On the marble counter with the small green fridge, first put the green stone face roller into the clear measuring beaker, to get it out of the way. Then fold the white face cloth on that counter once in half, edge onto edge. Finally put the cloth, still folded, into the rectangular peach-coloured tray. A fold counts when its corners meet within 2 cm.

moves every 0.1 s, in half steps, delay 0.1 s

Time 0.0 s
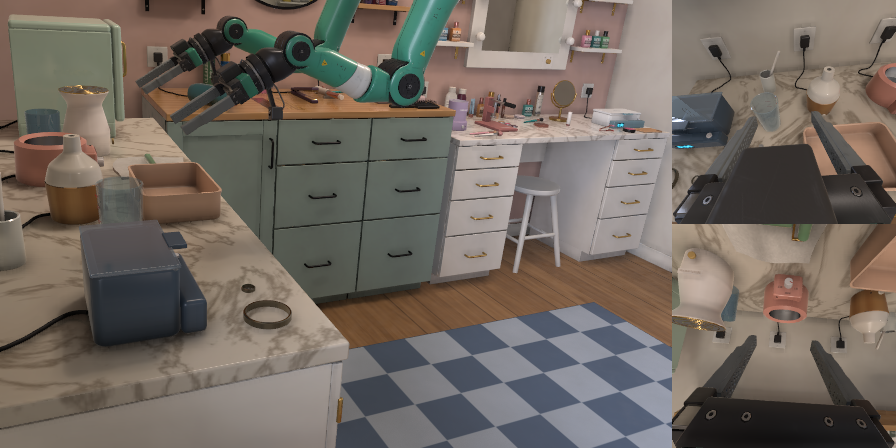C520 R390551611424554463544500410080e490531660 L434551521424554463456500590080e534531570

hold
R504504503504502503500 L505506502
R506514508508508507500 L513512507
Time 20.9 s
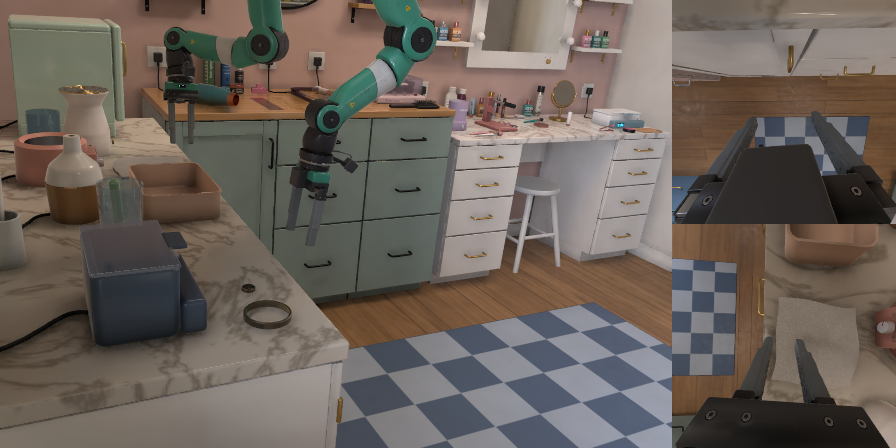C520 R410586628510592462408495462032e460523636 L490611549487599492449500586080e538509574

R503532496500502500500
R503542496
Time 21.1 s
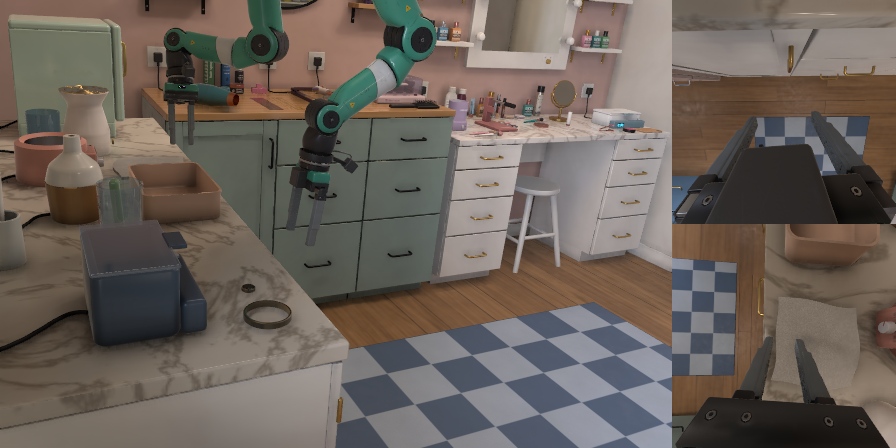C520 R410587628510592462408495462032e460523636 L490611549487599492449500586080e538509574

R503544496
R502540499500502500500
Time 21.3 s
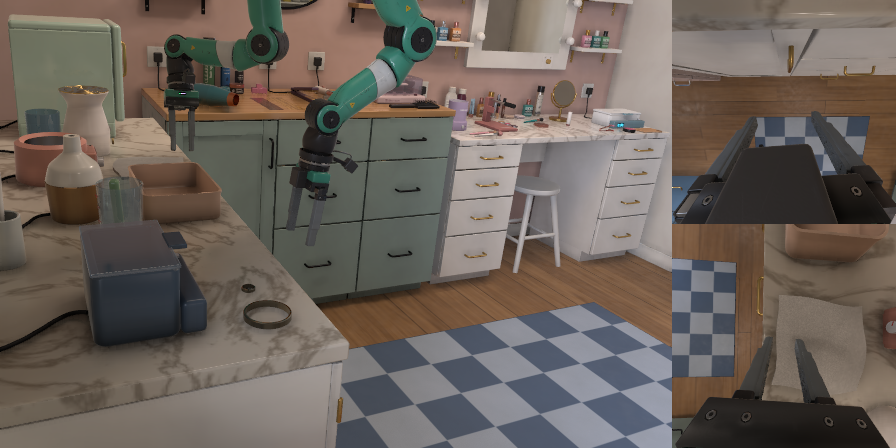C520 R410591628510592462407495463032e460523636 L490611549487599492449500586080e538509574

R502538499
R500532500
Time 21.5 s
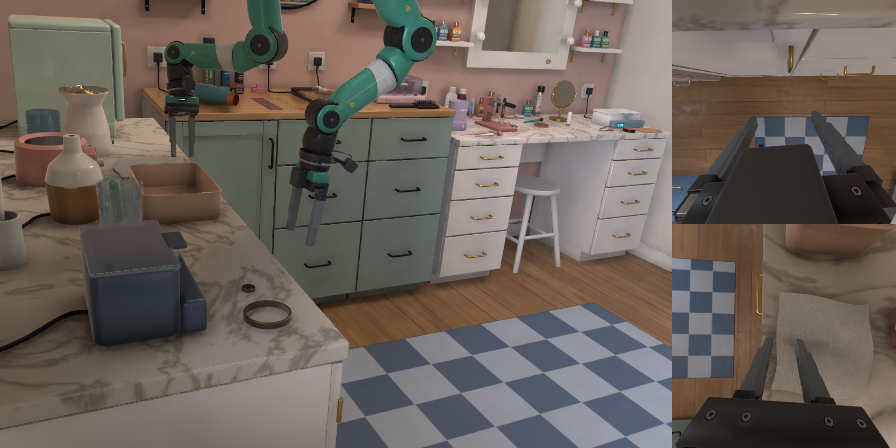C520 R410595627510592462407495463032e460523636 L490611549487599492449500586080e538509574

R500528500
R500522500
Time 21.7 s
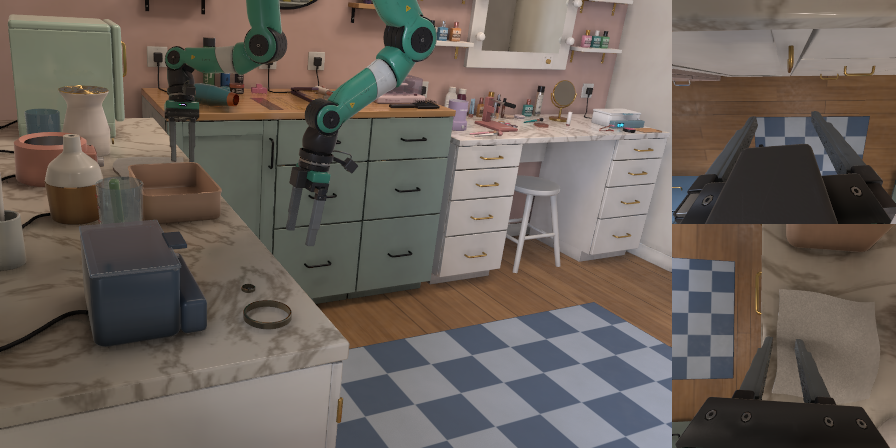C520 R410598627510592462407495463032e459523636 L490611549487599492449500586080e538509574

R500516500
R500510500
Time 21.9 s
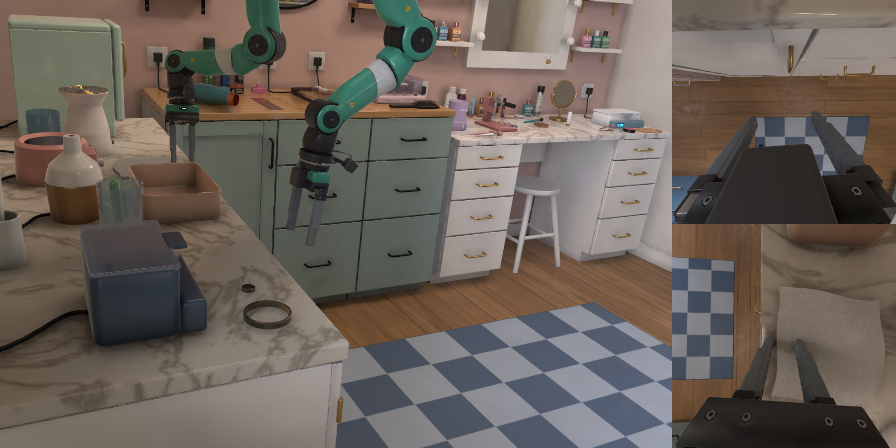C520 R411600627510592462407495464032e458523636 L490611549487599492449500586080e538509574

hold
hold
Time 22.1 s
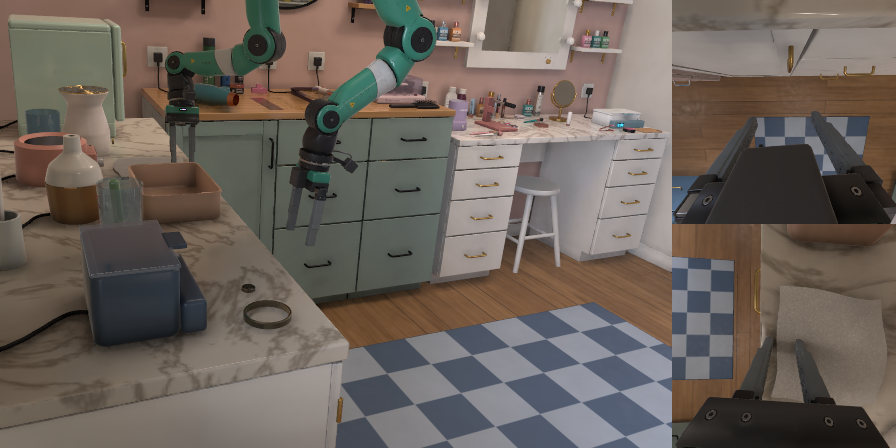C520 R410600627510592462407495463032e458523636 L490611549487599492449500586080e538509574

hold
R500502500500502500468
hold
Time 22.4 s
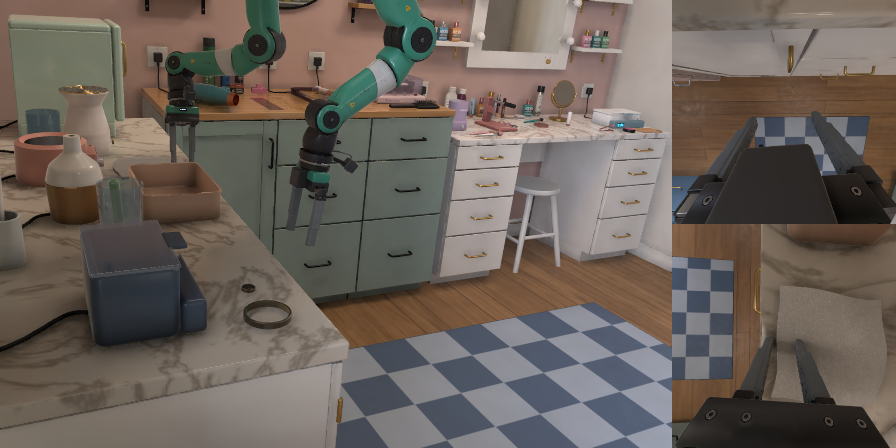C520 R410600627510592462407495463032e458523636 L490611549487599492449500586080e538509574

hold
R503502501502500499500
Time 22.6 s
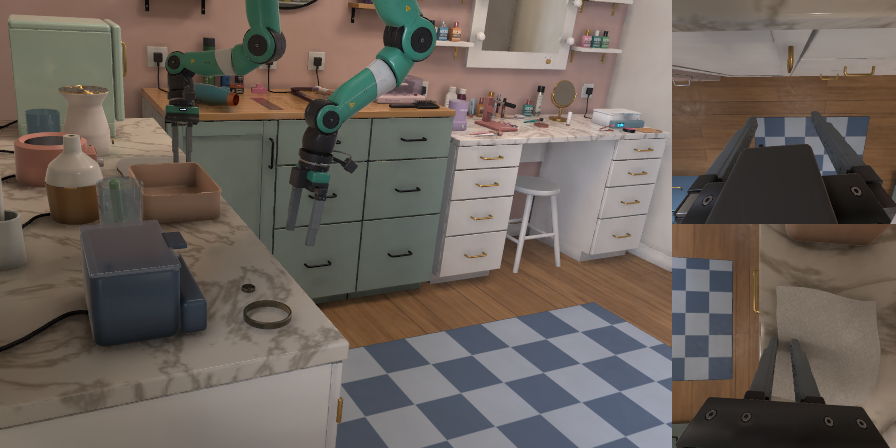C520 R410600627510592461407495464007e458523636 L490611549487599492449500586080e538509574

hold
hold
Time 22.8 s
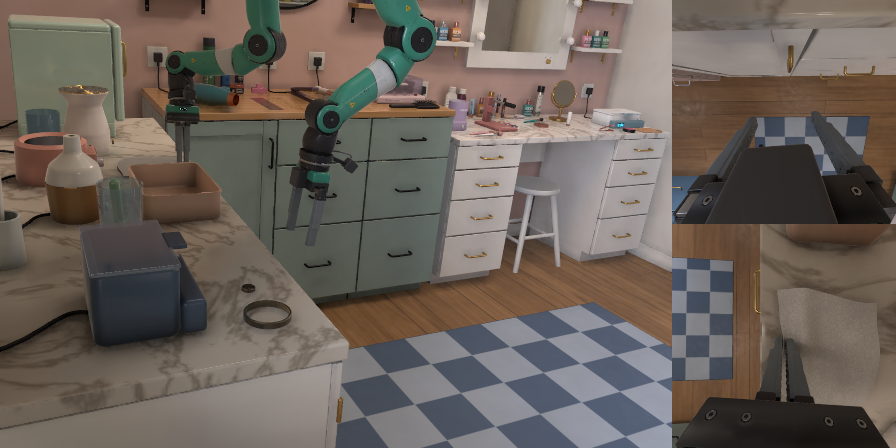C520 R410600627510592462407495464005e458523636 L490611549487599492449500586080e538509574

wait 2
R496492497501502497500
R491478496502504495500
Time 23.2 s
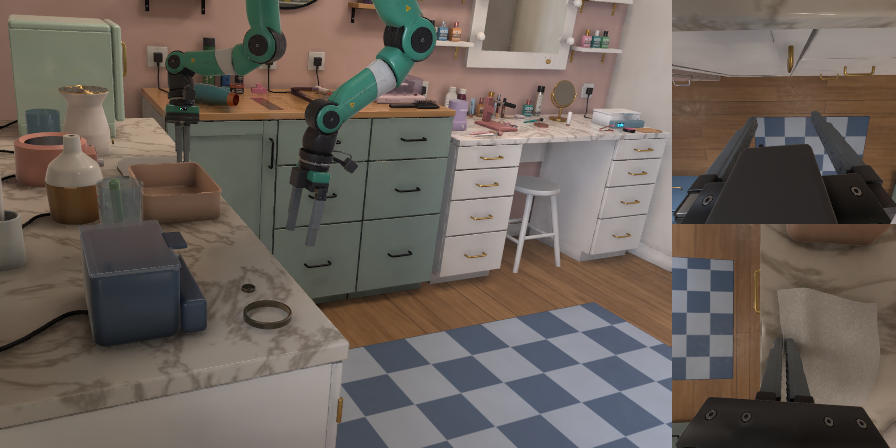C520 R410600627510592462407495464005e458523636 L490611549487599492449500586080e538509574

R479460495503506494500
R469446494502508492500
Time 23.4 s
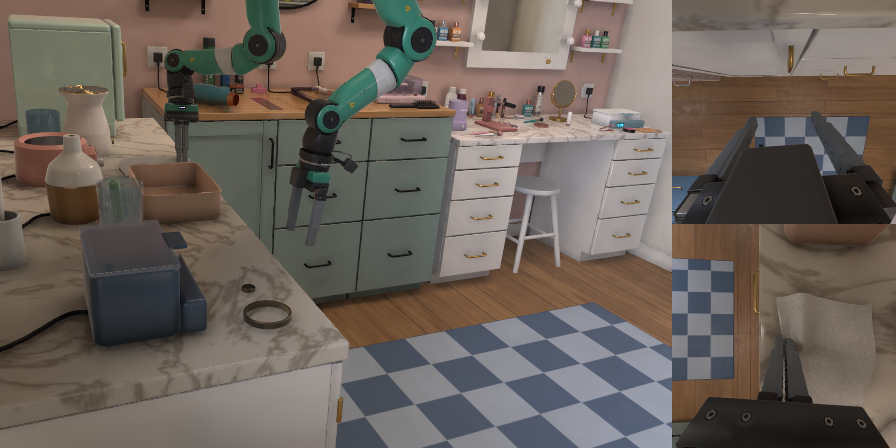C520 R410598627510592462406496465002e458523636 L490611549487599492449500586080e538509574

R454436491502508495500
R441438487501510497500
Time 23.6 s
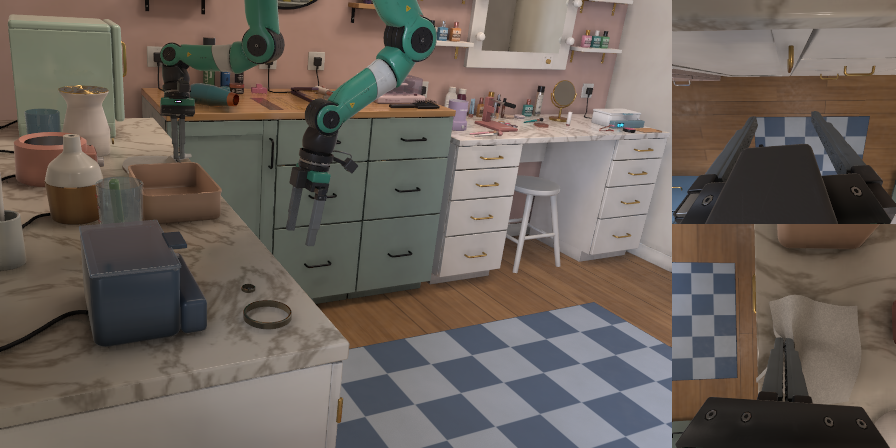C520 R407594627512592463406499467002e457523637 L490611549487599492449500586080e538509574

R430456483499510498500
R424478482497510499500
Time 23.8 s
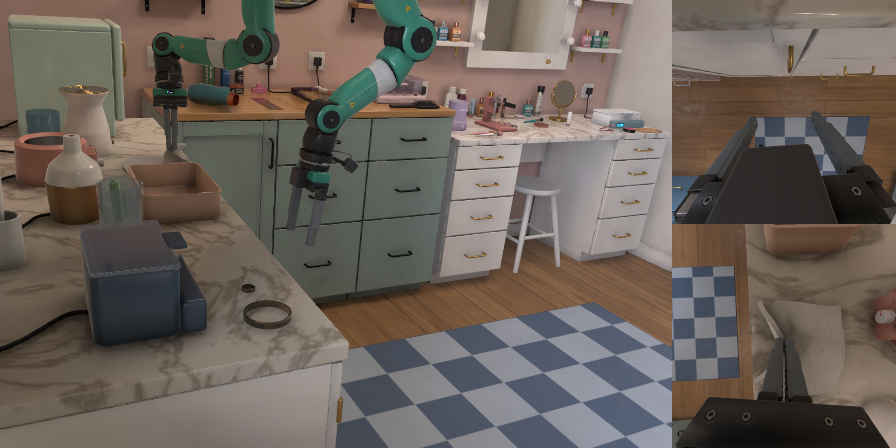C520 R403588626511592464405500470002e453524638 L490611549487599492449500586080e538509574

R428506484498510501500
R436524487500508500500
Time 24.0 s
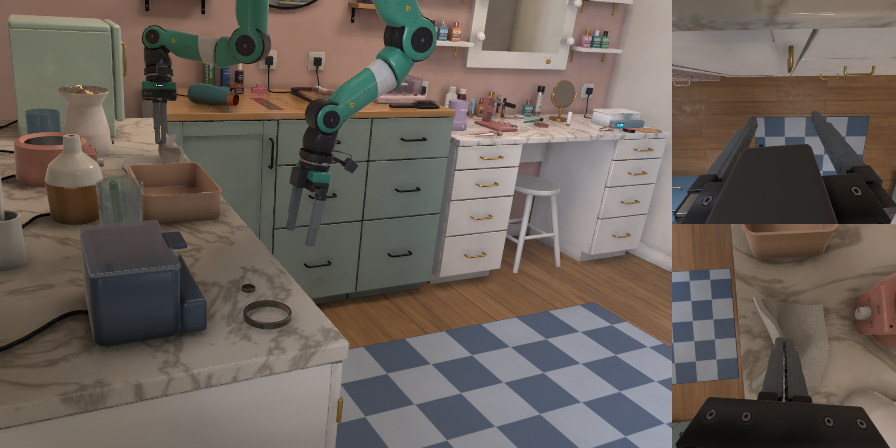C520 R396586624511592463404500473002e448524639 L490611549487599492449500586080e538509574

R449536489500508500500
R459540491
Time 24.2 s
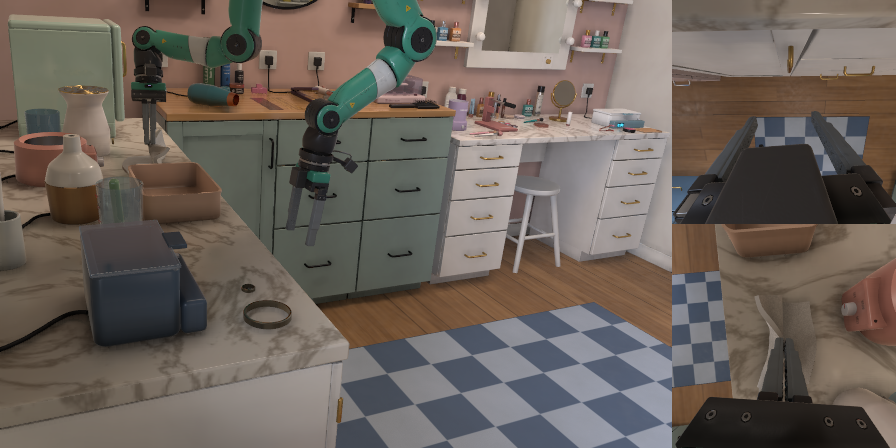C520 R390587623510592462403500475002e442524640 L490611549487599492449500586080e538509574

R468540492501506502500
R475536495
